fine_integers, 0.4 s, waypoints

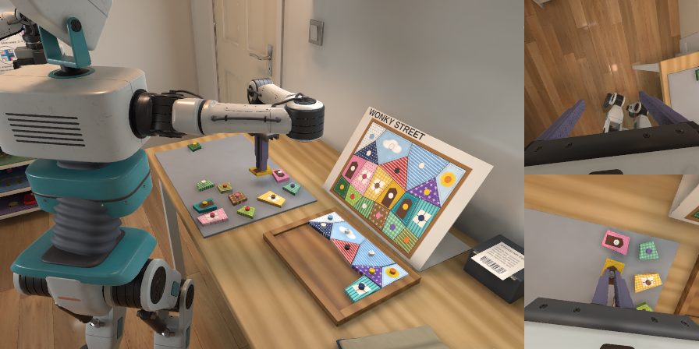R 317 -414 855, 1 0 -100, -77 -64 -1, 12. L 332 279 1045, 0 0 -100, 50 -87 0, 128. Base. Camera -713 -571 1451, 85 13 -52, 15 -99 0
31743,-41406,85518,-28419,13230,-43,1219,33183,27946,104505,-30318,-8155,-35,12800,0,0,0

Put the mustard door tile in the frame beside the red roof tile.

21020,-52311,85446,-28459,13400,-16,0,33178,27957,104509,-30309,-8150,-52,12800,1,1,-2
